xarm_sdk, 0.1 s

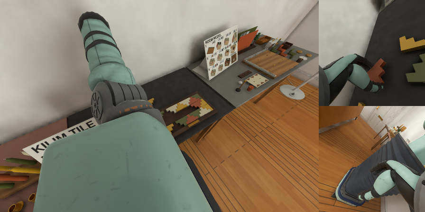R 253 -232 65, 0 0 -100, -98 22 0, 65, tips 13 1 105, 18 78 105, 3 78 105. L 49 607 38, 0 0 -100, -64 -77 0, 47, tips 13 -9 105, 17 -68 105, 3 -68 105. Base. Head 66 54. Camera 49 68 635, 19 54 -82, 91 -41 -5
right.set_servo_cartesian([252.9, -231.7, 64.6, -179.8, 0.0, -102.6])
right.set_gripper_position(683)
right.move_thumb(12.8, 0.6, 104.8)
right.move_index(17.8, 78.0, 105.3)
right.move_middle(3.3, 77.9, 105.2)
left.set_servo_cartesian([49.0, 607.2, 37.8, 179.9, 0.1, -40.0])
left.set_gripper_position(494)
left.move_thumb(13.0, -8.8, 104.6)
left.move_index(16.9, -68.1, 105.1)
left.move_middle(2.9, -68.3, 105.0)
base.move(0.0, 0.0, 0.0)
head.move(66.0, 54.1)

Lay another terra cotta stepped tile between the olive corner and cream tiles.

right.set_servo_cartesian([253.0, -231.7, 64.8, -179.8, 0.0, -102.6])
right.set_gripper_position(680)
right.move_thumb(12.9, 0.7, 104.8)
right.move_index(17.7, 77.7, 105.2)
right.move_middle(3.3, 78.1, 105.3)
left.set_servo_cartesian([54.6, 596.9, 57.4, 179.8, 0.1, -54.8])
left.set_gripper_position(336)
left.move_thumb(15.6, -41.9, 95.8)
left.move_index(16.7, -46.1, 100.2)
left.move_middle(3.4, -55.6, 102.1)
